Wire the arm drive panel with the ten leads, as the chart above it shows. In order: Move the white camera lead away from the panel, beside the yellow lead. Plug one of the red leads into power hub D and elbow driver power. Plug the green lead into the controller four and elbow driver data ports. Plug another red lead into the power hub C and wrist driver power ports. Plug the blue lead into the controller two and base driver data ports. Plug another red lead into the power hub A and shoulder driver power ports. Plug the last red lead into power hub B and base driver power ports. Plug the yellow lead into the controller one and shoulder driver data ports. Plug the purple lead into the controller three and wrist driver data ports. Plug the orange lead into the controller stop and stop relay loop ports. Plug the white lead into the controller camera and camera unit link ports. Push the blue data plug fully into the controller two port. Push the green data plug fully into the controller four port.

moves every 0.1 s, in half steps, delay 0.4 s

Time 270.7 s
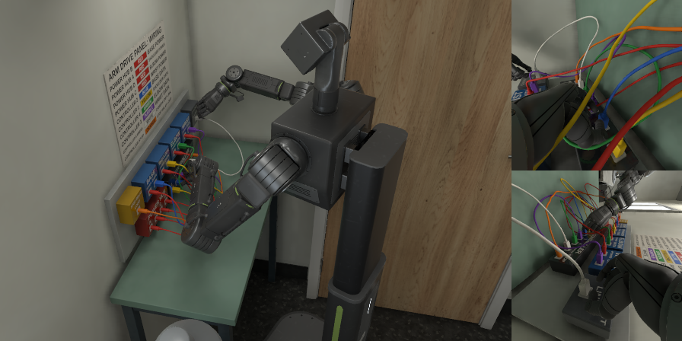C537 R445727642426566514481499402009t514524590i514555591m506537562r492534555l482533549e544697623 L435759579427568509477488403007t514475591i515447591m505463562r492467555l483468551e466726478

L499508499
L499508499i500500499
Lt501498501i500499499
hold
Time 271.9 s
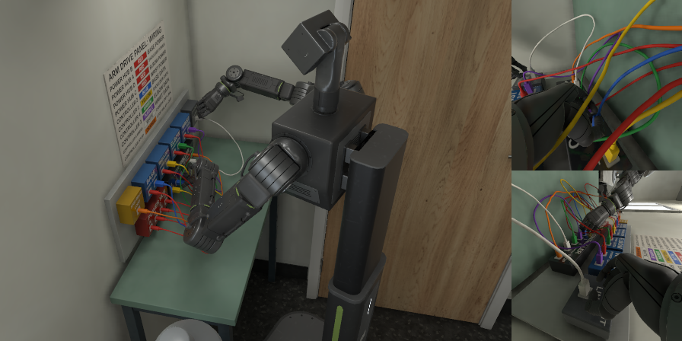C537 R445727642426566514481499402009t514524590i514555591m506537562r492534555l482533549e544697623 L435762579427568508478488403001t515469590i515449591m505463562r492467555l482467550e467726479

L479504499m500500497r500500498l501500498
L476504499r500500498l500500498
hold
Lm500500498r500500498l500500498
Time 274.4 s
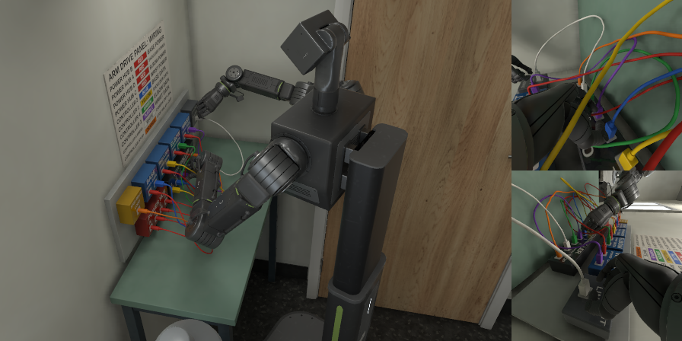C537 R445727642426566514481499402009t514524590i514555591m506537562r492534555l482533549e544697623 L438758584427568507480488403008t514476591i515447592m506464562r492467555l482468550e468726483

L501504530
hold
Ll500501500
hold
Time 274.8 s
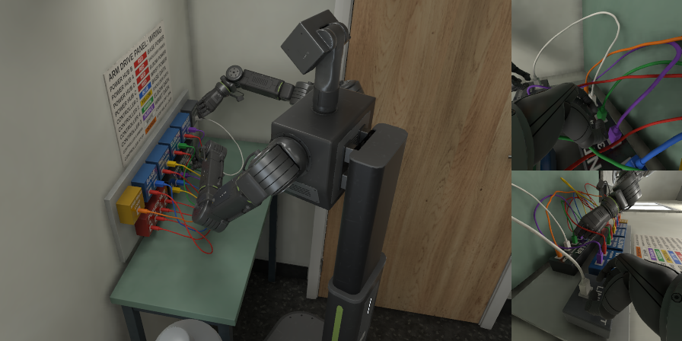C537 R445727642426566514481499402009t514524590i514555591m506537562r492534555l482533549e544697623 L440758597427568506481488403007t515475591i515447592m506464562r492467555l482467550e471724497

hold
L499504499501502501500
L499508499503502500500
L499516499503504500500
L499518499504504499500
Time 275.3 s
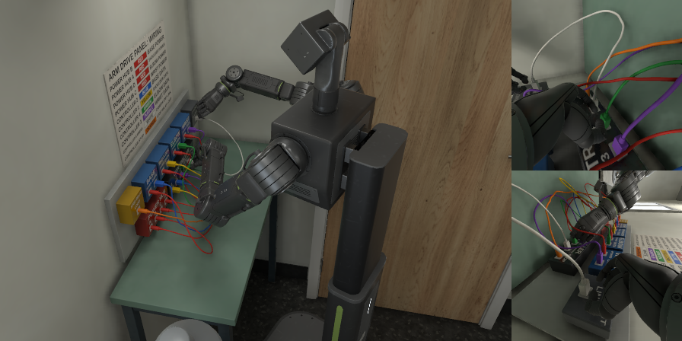C537 R445727642426566514481499402009t514524590i514555591m506537562r492534555l482533549e544697623 L440758600427568506480488403006t515474591i515447592m506464562r492467555l482467550e472722501

L499518499
L499514499t500498500i501503500
L499512499t500496500i501505500
L499510499i501505499
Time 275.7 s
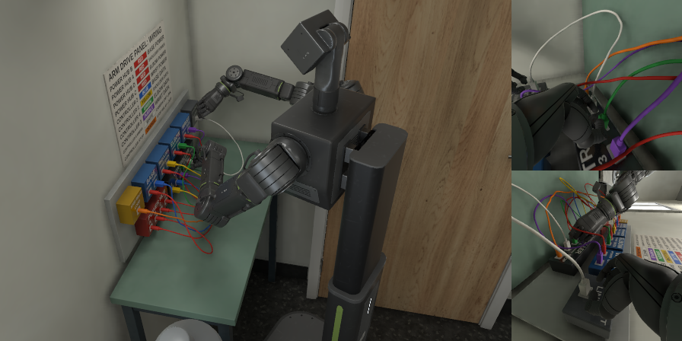C537 R445727642426566514481499402009t514524590i514555591m506537562r492534555l482533549e544697623 L440760601427568508479489403006t515474591i515447592m506464562r492467555l482468550e472722501

Lt500497500i500505500
R500498497 L500502497500502500500t500503500i500505500
Li501505500
Lt500498499i501504498
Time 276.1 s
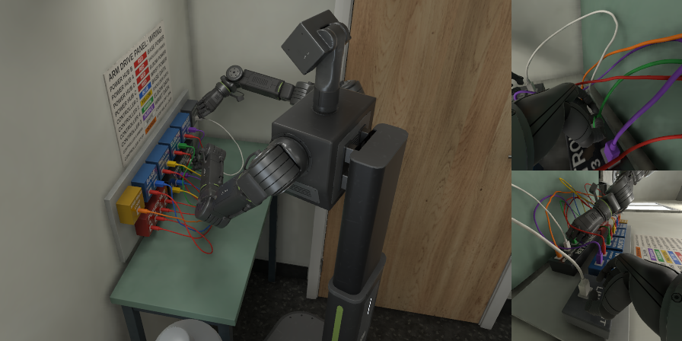C537 R445727642426566514481499402009t514524590i514555591m506537562r492534555l482533549e544697623 L440762601427568510478490403001t515471590i516451592m506464562r492467555l482468550e473723501

L497498497t501487494i502511492m500500498r500499498l500499499
L497498497t503479488i504517486m500500497r500500497l501500498
L493498499t503477486i504519484l501499498
L490498499t503477485m500500497r500500498l501500498
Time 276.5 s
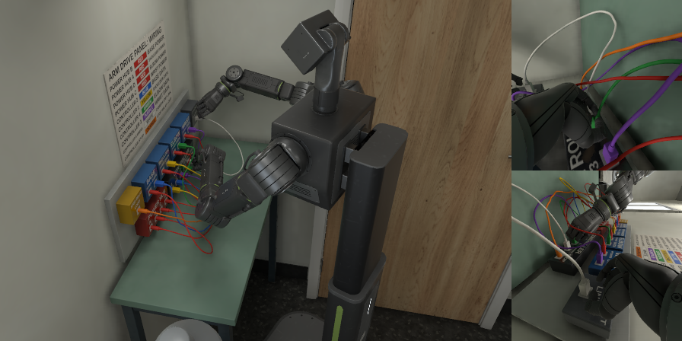C537 R445727642426566514481499402009t514524590i514555591m506537562r492534555l482533549e544697623 L440763601428568510477490403001t515473590i516455592m506464562r492467555l482468550e473723501

L484500499t503477485m500500497r500500498l501500498
L484498499501502501500t503480488r500500498l500500498
L483498500i504517488m500500497r500500498l500500498
L482498499
L480498500500502500500m500500497r500500498l500500498
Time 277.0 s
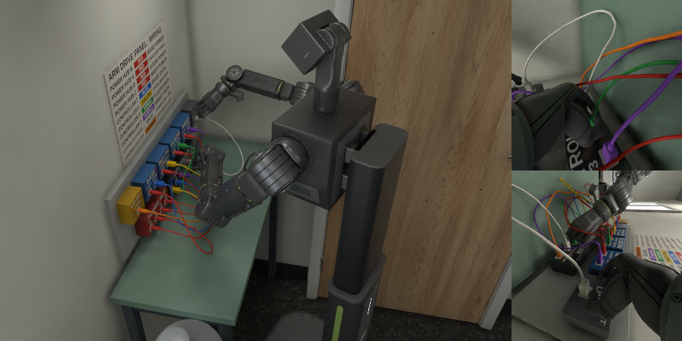C537 R445727642426566514481499402009t514524590i514555591m506537562r492534555l482533549e544697623 L439763601428568510477490403000t515468588i517458590m506463559r492467552l482467548e472723501

L479498501
hold
Lm500499499r500499499l500499499
hold
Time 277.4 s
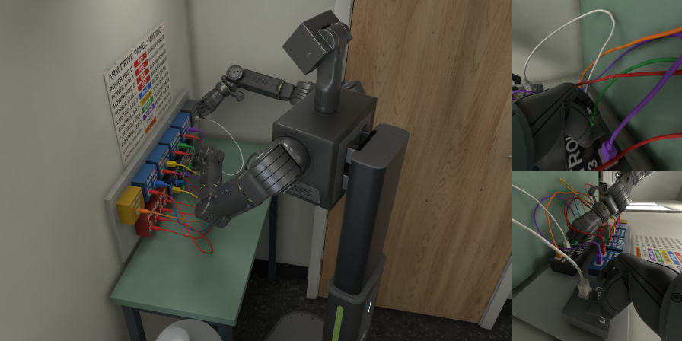C537 R445726642426566514481499402009t514524590i514555591m506537562r492534555l482533549e544697623 L439763601428568511476490403000t516468587i517458589m506463556r492467550l482467545e472722500

hold
L486498500
L492498497t502481490r500499499
L497498497t501486494i502510494m500500502r500500501l500500501
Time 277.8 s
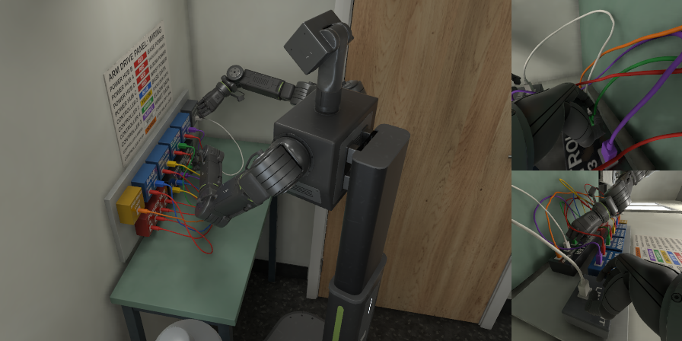C537 R445726642426566514481499402009t514524590i514555591m506537562r492534555l482533549e543697622 L439763601428568511476490404000t516468587i517458588m506462553r492466548l482466543e472722501

L501498496t499498500i500498500m500502504r500501503l500500503
L501498496t498507503i498489503m499501508r500501507l500501506
L501498496t498508503i498488503m499501507
L503496497t498509504i498488503m500499505
L504492496t498508503i498491502m500500502r500500502l501500502
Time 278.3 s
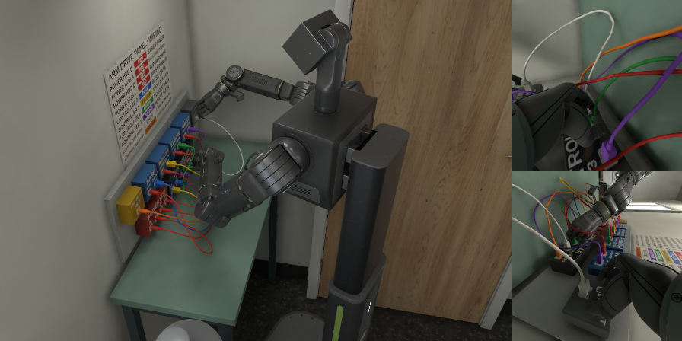C537 R445727642426566514481499402009t514524590i514555591m506537562r492534555l482533549e543697623 L439763601428568511476490404000t516468587i517457589m506463555r492466549l482466544e472723500

L504486496i499496500
L506478494t499503501i500502500
L507474490500496500500t499501500
L510470482501492501500t500498500
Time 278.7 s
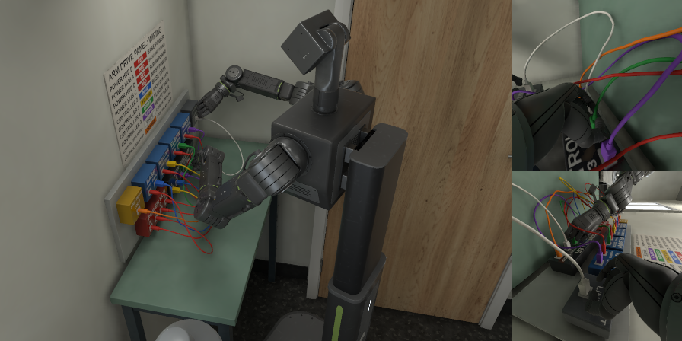C537 R445727642426566514481499402009t514524590i514555591m506537562r492534555l482533549e544697623 L439763600428568511476490404007t515474590i515445592m505464562r492466555l482467549e472723500

L508470460503488500500t500497499
L511466441504486501500
L528454432506482500500
L549440433508476500500
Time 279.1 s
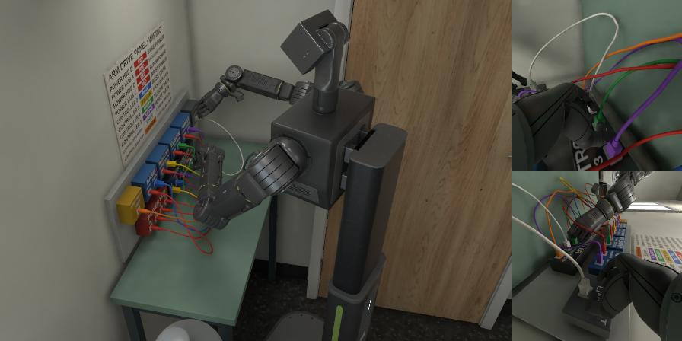C537 R445727642426566514481499402009t514524590i514555591m506537562r492534555l482533549e544697623 L440760599428568510477490403011t514478591i514445592m505464562r492467556l483467550e472723499

L573430452511470500500
L589430473511466500500e548522514
L593438491508466500500
L583450501507470499500
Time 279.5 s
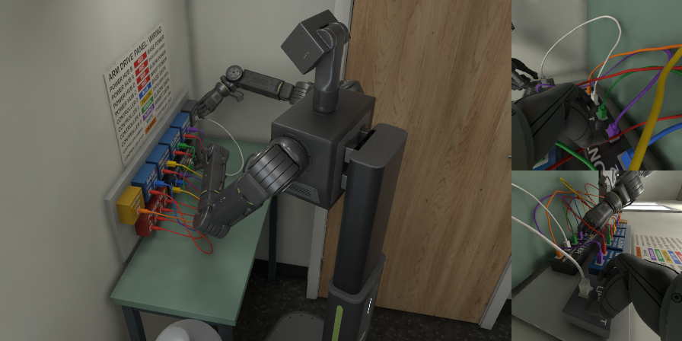C537 R445727642426566514481499402009t514524590i514555591m506537562r492534555l482533549e544697623 L444753590427568506485493401008t514476591i514445592m505464562r492467556l483467550e473727491

L566462504506476500500e552510541
L551472503506482500500e550510532
Le535506521
hold
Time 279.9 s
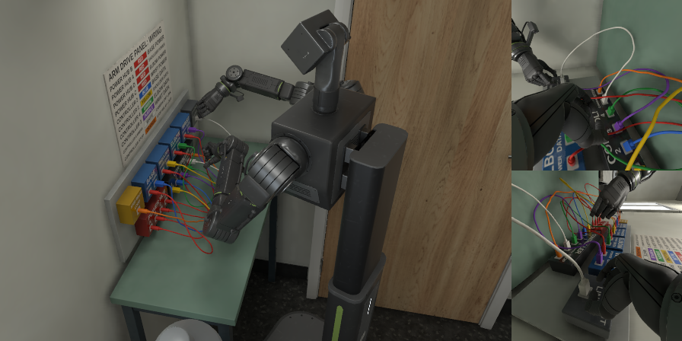C537 R445727642426566514481499402009t514524590i514555591m506537562r492534555l482533549e544697623 L457744587427568497502498400008t514476591i514445592m505464562r492467556l483467550e480730494

L507496499500498500500
hold
hold
hold
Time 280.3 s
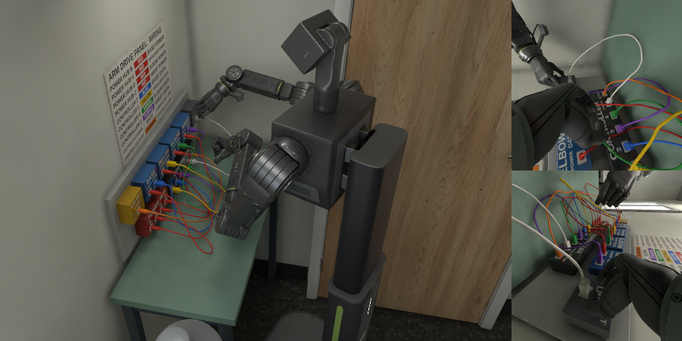C537 R445727642426566514481499402009t514524590i514555591m506537562r492534555l482533549e544697623 L463740588427568493510501400008t514476591i514445592m505464562r492467556l483467550e486732497

B499500500
B491500500
B476501500
B460501500
L511492489 B450502500
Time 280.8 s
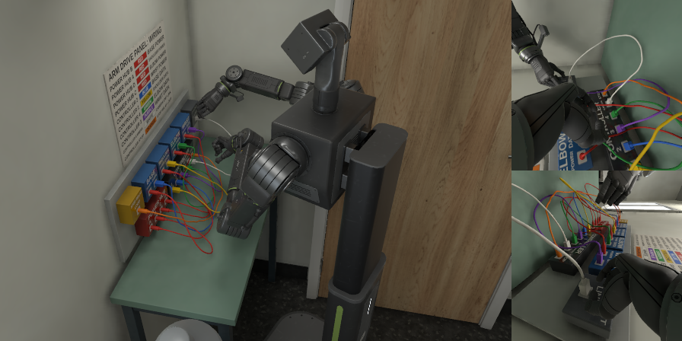C537 R445727642426566514481499402009t514524590i514555591m506537562r492534555l482533549e544697623 L464740588427568493510500401008t514476591i514445592m505464562r492467556l483467550e487732498

B447502500
B450501500
B461501500
B477501500
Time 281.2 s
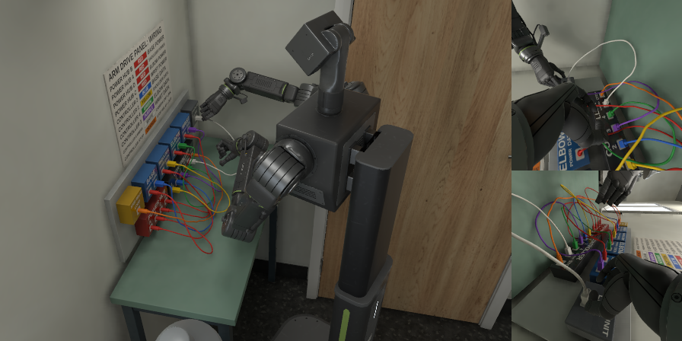C537 R451728638426566514481499402009t514524590i514555591m506537562r492534555l482533549e552697618 L470741584428569492510500401008t514476591i514445592m505464562r492467556l483467550e495732492

hold
hold
hold
hold
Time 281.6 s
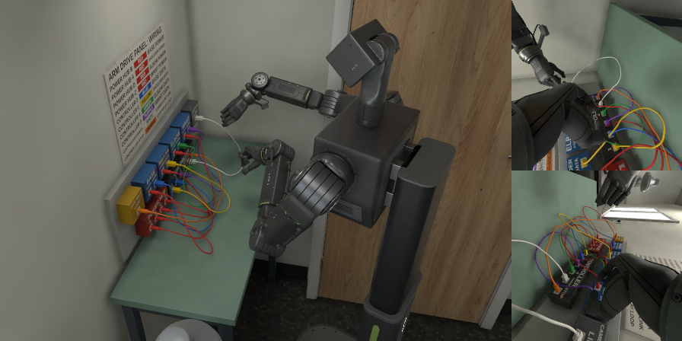C537 R470726624426565514481499402009t514524590i514555591m506537562r492534555l482533549e568697606 L489740570427568493510501401008t514476591i514445592m505464562r492467556l483467550e511732481

hold
hold
hold
hold
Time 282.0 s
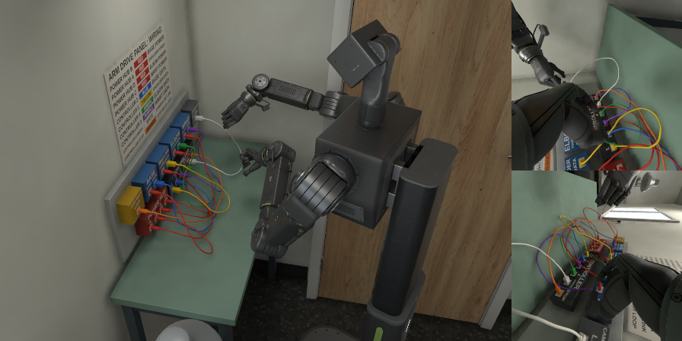C537 R469728625426566514481499402009t514524590i514555591m506537562r492534555l482533549e569697605 L488741571428569493510500401008t514476591i514445592m505464562r492467556l483467550e513732480

L499500499
hold
hold
hold
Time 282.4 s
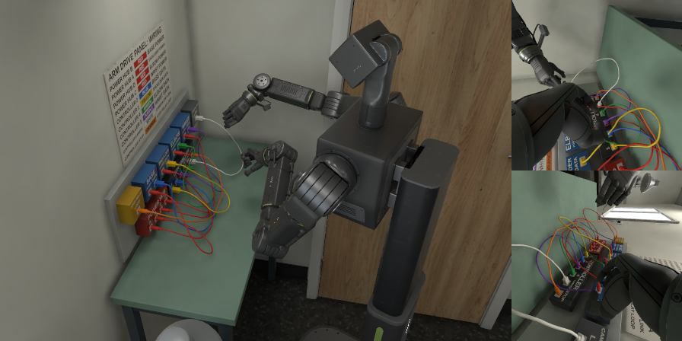C537 R471727624426566514481499402009t514524590i514555591m506537562r492534555l482533549e570697605 L490740570427568493510500401008t514476591i514445592m505464562r492467556l483467550e513732480

hold
hold
hold
hold
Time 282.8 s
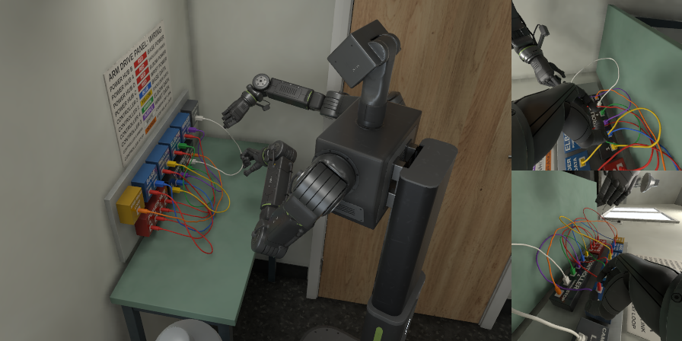C537 R470727624426566514481499402009t514524590i514555591m506537562r492534555l482533549e570697605 L489740570427568493510500401008t514476591i514445592m505464562r492467556l483467550e513732480

hold
hold
hold
hold
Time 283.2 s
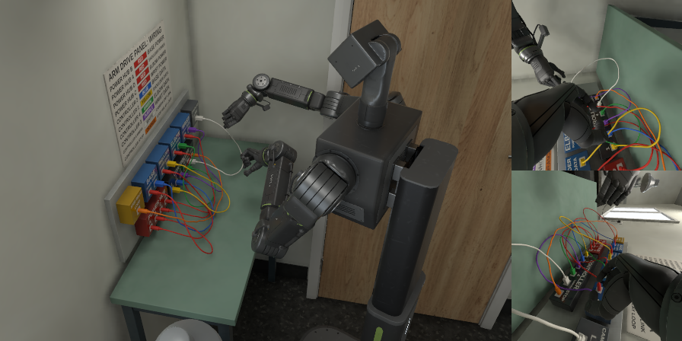C537 R470727624426566514481499402009t514524590i514555591m506537562r492534555l482533549e569697605 L489740570427568493510500401008t514476591i514445592m505464562r492467556l483467550e513732480

hold
hold
hold
hold
